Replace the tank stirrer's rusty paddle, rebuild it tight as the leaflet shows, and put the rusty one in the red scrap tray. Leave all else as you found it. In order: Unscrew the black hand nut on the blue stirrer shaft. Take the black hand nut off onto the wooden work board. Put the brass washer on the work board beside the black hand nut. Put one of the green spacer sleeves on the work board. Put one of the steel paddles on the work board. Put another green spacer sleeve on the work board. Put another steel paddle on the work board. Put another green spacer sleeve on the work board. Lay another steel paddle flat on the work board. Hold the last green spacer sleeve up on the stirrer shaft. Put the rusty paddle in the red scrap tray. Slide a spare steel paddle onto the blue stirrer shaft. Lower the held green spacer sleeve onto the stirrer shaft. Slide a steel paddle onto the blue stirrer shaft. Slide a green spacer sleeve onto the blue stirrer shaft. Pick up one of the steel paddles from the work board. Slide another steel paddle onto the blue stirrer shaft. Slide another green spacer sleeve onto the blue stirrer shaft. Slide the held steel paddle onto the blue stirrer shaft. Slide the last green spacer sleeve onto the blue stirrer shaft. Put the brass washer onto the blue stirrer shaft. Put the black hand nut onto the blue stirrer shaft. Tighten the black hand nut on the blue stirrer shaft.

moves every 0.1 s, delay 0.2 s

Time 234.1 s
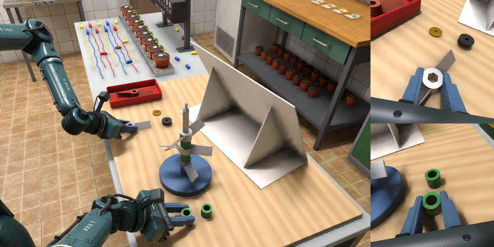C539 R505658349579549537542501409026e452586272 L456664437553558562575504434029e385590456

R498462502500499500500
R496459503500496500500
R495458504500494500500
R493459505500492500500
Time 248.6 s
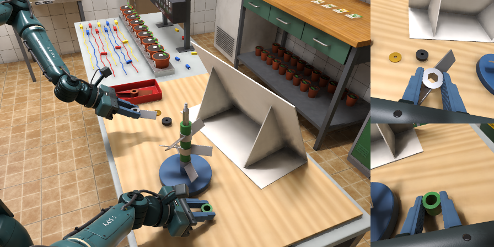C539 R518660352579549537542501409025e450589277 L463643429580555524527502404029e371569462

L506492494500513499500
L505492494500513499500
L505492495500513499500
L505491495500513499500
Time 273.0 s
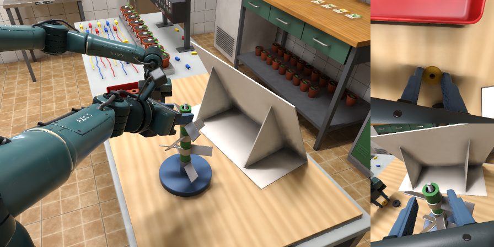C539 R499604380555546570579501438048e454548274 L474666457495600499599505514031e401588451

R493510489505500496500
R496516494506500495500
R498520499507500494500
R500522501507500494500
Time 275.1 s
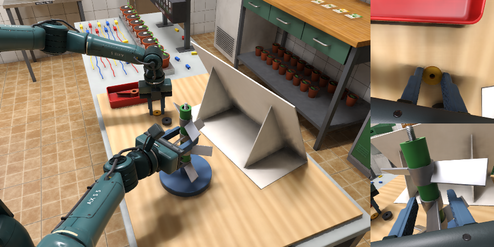C539 R504624386561516578579500438048e450592275 L474666457495600499599505514031e401588451

hold
hold
hold
R500500500500500500460
hold
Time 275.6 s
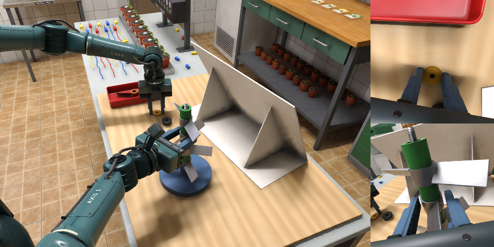C539 R504624386561516578579500438040e450591275 L474666457495600499599505514031e401588451

hold
hold
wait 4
L500493500
L500485499
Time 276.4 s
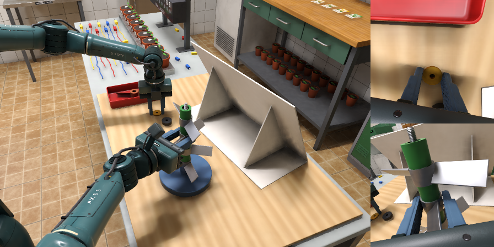C539 R504624386561516578579500438033e450591275 L474666457495600499599505514031e401588451

L501476498
L501471496
L503469491
L505470486
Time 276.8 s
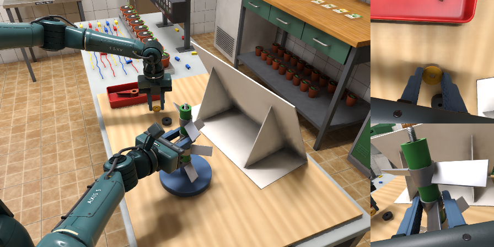C539 R504624386561516578579500438033e450591275 L475657457495600499599505514031e399585453

L507471482
L507472481
L507472480
L507472479
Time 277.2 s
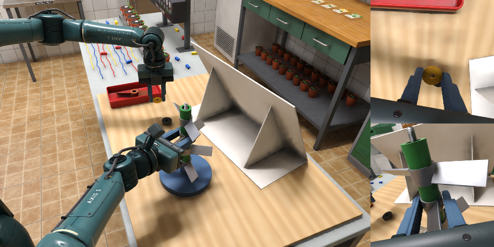C539 R504624386561516578579500438033e450591275 L477643449495600499599505514031e400582454

L506472478
L505473478
L505473479
L506472481
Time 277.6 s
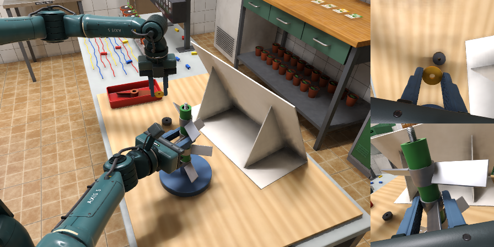C539 R504624386561516578579500438033e450591275 L479633441495600499599505514031e403580453

L506472481
L506473481
L507473480
L507472479
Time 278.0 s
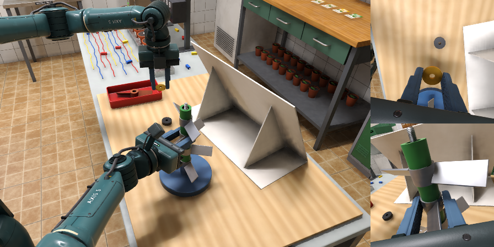C539 R504624386561516578579500438033e450591275 L482620432495600499599505514031e408577451

L507473479e514490493
L506474479e513484494
L506474479e512479495
L507474478e512476494
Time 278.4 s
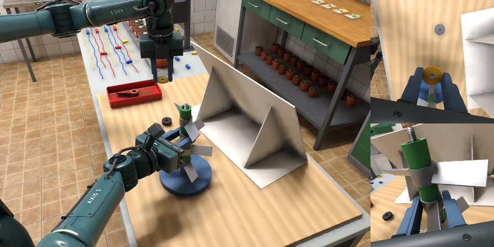C539 R504624386561516578579500438033e450591275 L485609423495600499599505514031e414573448

L509478475e514478491
L511483471e517479488
L512490469
L513494468e518490484
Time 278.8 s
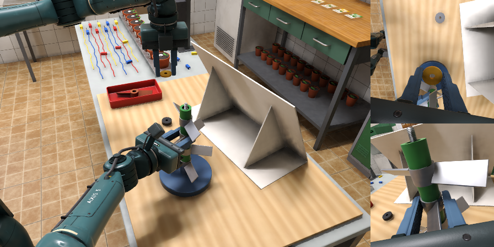C539 R504624386561516578579500438033e449591275 L488601413495600499599505514031e421564444

L514495467e518488481
L514495467
L514495468
L513496470
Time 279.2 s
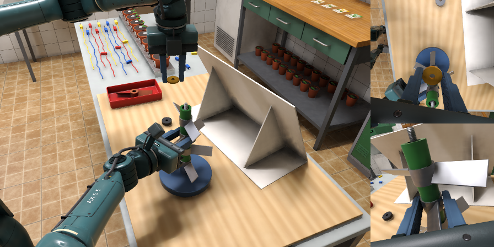C539 R504624386561516578579500438033e450591275 L495598398495600499599505514031e429559436

L513500471
L513505473
L510508480
L506509489
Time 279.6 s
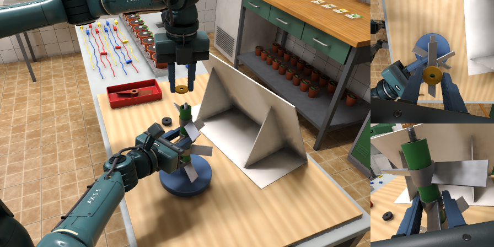C539 R504624386561516578579500438033e450591275 L500598387495600499599505514031e436558427

L502506496
hold
hold
hold
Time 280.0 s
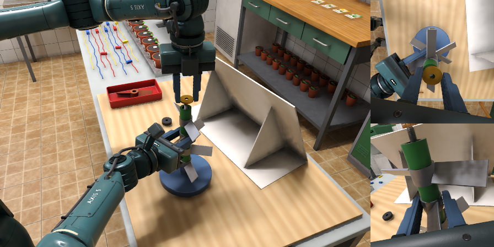C539 R504624386561516578579500438033e450591275 L501601384495600499599505514031e437559424

L499500499
L499500497
L499501497
hold
L500502500
hold
